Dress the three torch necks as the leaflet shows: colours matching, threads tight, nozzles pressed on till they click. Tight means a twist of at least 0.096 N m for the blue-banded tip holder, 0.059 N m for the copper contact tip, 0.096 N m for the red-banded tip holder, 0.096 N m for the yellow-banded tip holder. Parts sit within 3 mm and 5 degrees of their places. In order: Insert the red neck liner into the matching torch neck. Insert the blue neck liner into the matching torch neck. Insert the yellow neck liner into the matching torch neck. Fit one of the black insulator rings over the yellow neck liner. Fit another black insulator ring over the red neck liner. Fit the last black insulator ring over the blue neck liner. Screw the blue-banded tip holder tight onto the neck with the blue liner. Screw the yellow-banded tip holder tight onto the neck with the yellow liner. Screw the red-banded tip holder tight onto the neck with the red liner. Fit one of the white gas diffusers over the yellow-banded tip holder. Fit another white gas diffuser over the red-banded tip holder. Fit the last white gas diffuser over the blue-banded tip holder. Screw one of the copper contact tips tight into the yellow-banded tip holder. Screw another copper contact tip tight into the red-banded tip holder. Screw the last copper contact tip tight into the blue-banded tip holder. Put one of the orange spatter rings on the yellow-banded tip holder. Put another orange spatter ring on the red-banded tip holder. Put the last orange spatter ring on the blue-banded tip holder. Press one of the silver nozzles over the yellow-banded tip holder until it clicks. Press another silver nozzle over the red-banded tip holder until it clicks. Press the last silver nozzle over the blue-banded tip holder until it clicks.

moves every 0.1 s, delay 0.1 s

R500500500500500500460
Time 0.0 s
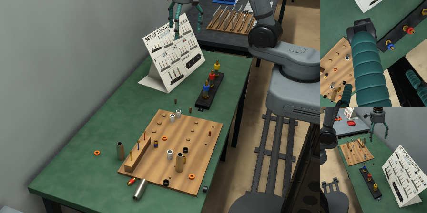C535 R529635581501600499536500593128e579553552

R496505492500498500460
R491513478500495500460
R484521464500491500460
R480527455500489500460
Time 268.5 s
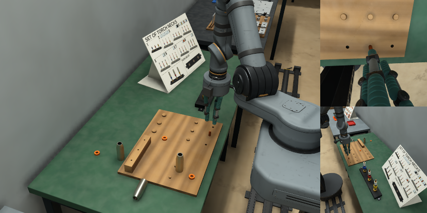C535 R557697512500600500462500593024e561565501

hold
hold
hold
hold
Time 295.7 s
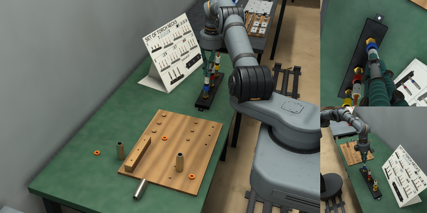C535 R559682576499600499430499429009e565598519

hold
R501500500500521500500
R501500500500538499500
R501500500500528499500
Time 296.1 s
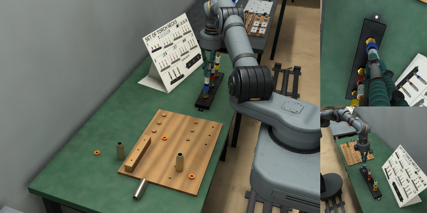C535 R559682576500600499412499452009e564599519

R501500500500510500510
R501500500500502500509
hold
hold
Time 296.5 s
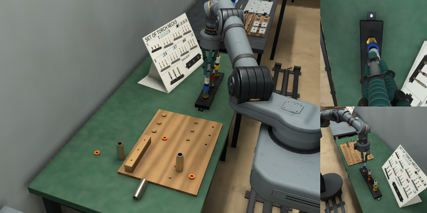C535 R559682577500600499408500460018e565599519

hold
hold
hold
R500483499500500500517
R497467498500497500500
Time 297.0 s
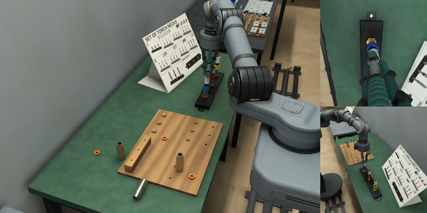C535 R559682576500600499408499460018e564598519

R487464489500484500500
R474473479500470500500
R461491470500457500500
R455509465500449500500
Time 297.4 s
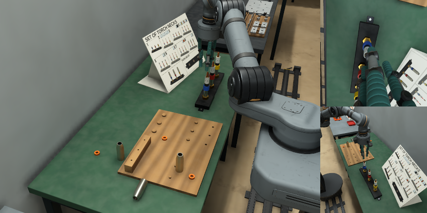C535 R551668570499600500426500433035e558587511

R453517463500446500500
R453518463500445500500
R453518463500445500500
R453518463500445500500
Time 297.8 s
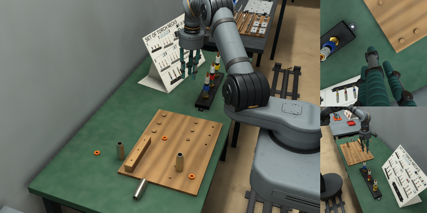C535 R531676554499600500500500400035e546583499

R453518463500445500500
R453518464501445500500
R452518463501445500500e471505478
R452517463500445500500
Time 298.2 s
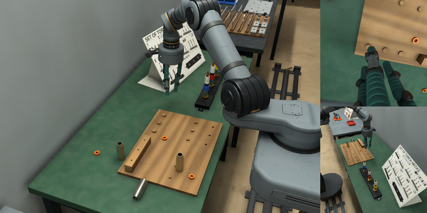C535 R510684538499600500575501434035e533584489

R453517463500445500500
R453518464501445501500
R453519463501446501500
R453518463501446500500
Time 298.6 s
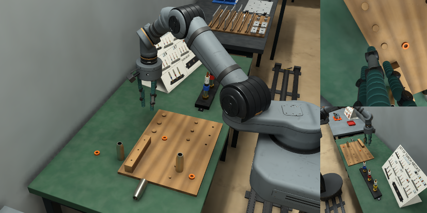C535 R489692521499600500599501512035e520587481

R453518463501445500500
R453517464501445501500
R453518463501445501500
R452518463501445501500
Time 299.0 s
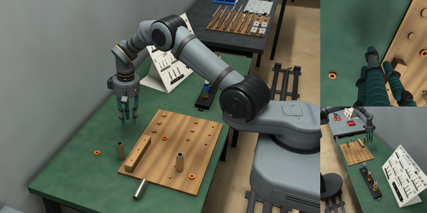C535 R469700505499600501557500582035e507595473

R453519464501446500500
R455519467501448500500
R464520473500459501500
R474518482500471501500
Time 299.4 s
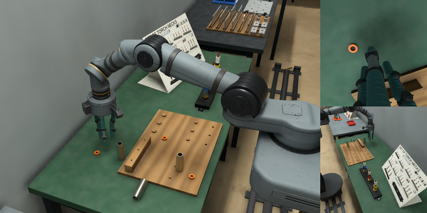C535 R449708489499600501480499598035e498610466

R486511492500485502500
hold
hold
hold
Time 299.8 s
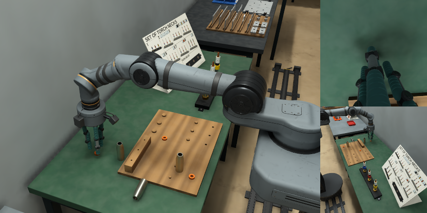C535 R444712485498600500462499592035e497616466

R500507500500501500500
R499514500
R499515501
R500513501
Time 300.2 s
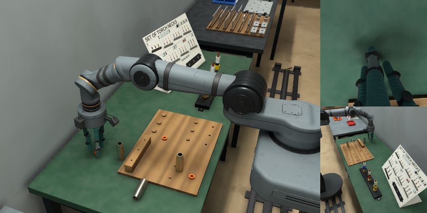C535 R444716485498600500462499593035e496620466

hold
R499502500500500500465
hold
hold
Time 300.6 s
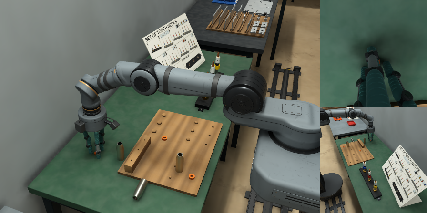C535 R444719485498600500462499593033e497623466

R500500501
hold
hold
hold
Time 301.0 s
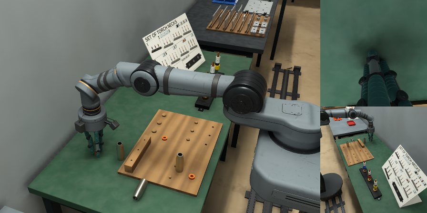C535 R444719486498600500462499593020e497623466

hold
R503485503
R509471507
R525469519
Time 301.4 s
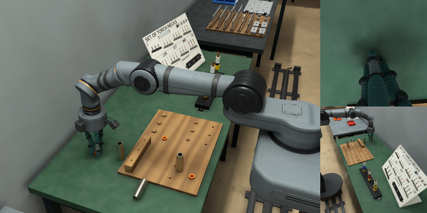C535 R444714487498600501462498593020e497614467

R542475531
R549479537e524458521
R551481538e526467521
R550482535e527471523
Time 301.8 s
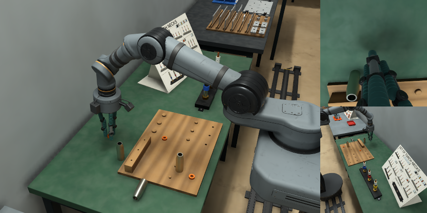C535 R462703500496600500462498593020e507594476

R550482536
R551482538500501498500
R550482538
R549482537500500498500
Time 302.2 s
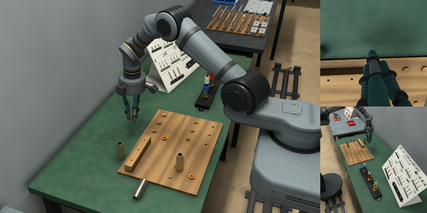C535 R484695517497600501463498593020e521583486

R549482537
R549482538
R550482538
R549482538499500499500
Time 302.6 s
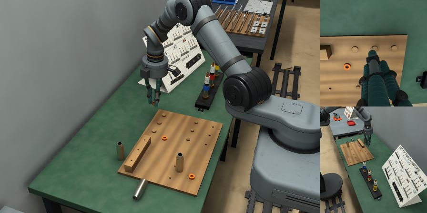C535 R505687533498600501463498593020e536576495

R549482537
R548482538500500499500
R549482537
R549481537
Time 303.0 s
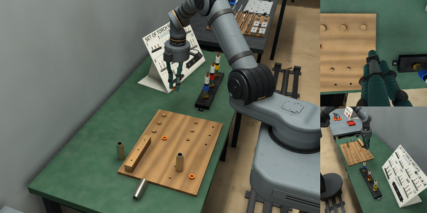C535 R526679550499600500463500593020e550574505

R549481538500500499500
R548482538
R546484536500501499500
R536487528
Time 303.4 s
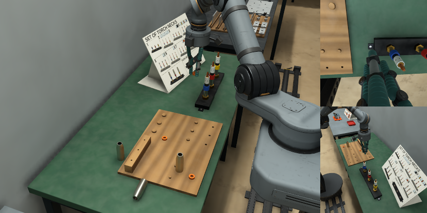C535 R548670567500600500463500593020e565576515

R526490520
R516494513
R510496508
R504498504
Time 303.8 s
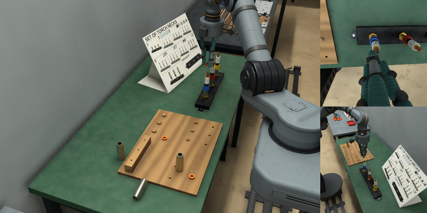C535 R558667575500600500463500593020e570578519

hold
hold
R500500500
B500499500
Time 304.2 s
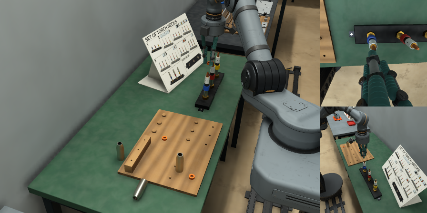C535 R559666575500600500463500593020e571579519

B500493500
B500481500
B500467500
B500455500
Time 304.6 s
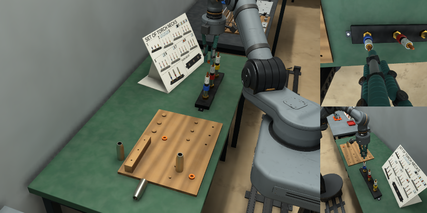C535 R561666582500600501463500593020e573578526

B500446500
B500441500
B500439500
B500441500
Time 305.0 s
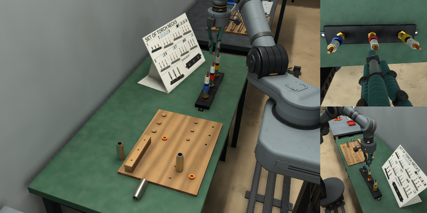C535 R571666606500600500463500593020e582579550

B500445500
B500454500
B500465499
B500477499
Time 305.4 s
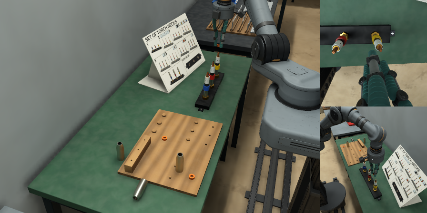C535 R579667626500600499463501593020e590579570

B500490500
hold
hold
R499507498 B500499500
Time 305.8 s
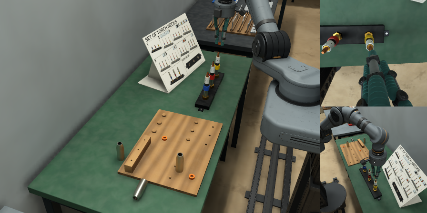C535 R579666628500600500463500593020e591579572

R499517500
R499521501499500500500
R498518499
R498513498
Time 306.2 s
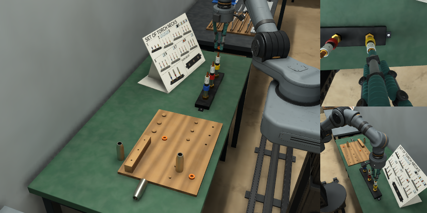C535 R579674628500600499463501593020e590581574

R499509498
R500507500
R500507501
hold
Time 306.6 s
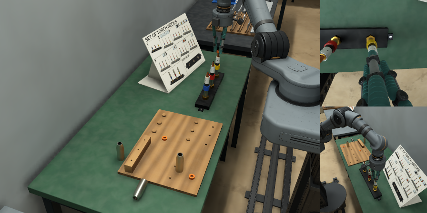C535 R579678628500600499463501593020e590583574

hold
hold
hold
R500506500
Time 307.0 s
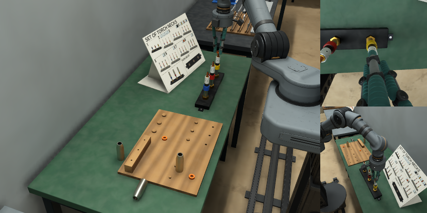C535 R579678628500600499463501593020e590583574

R500512500
R500513500
R500510500
hold
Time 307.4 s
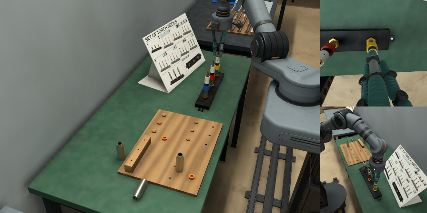C535 R579683628500600499463501593020e589585575

R500501500500501500510
R500501500500501500509
hold
hold
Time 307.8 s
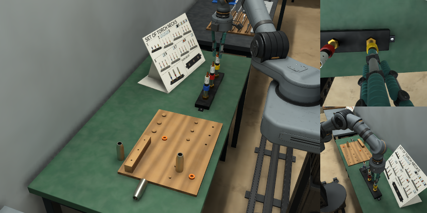C535 R579683628500600499464501593029e589585575

hold
hold
R500482500500500500505
R499465497
R494459484500499500500
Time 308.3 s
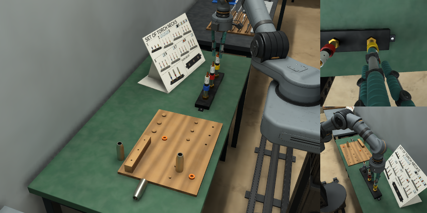C535 R579678628500600499464501593032e590581573

R488464467
R480480452499499500500
R475497441499498500500
R474506437
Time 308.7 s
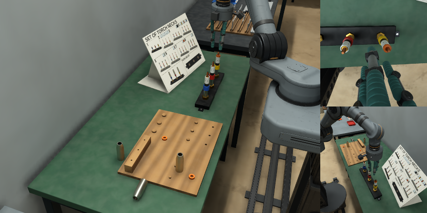C535 R572666612499600500463500593034e585566557

R475507436499498499500
R475507436
R475507436499498500500
R475507437499498500500
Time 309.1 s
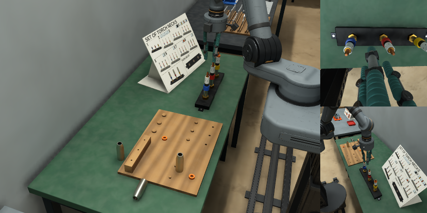C535 R561669584500600500460500592034e577557538

R475507437499498500500
R474507437
R475507437499498500500
R475507437
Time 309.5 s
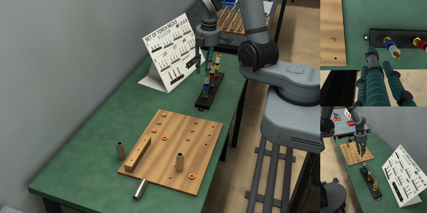C535 R550672556499600500458499591034e570553520

R475507437499498500500e482498460
R476507436
R477507436499498500500
R479507436499498500500
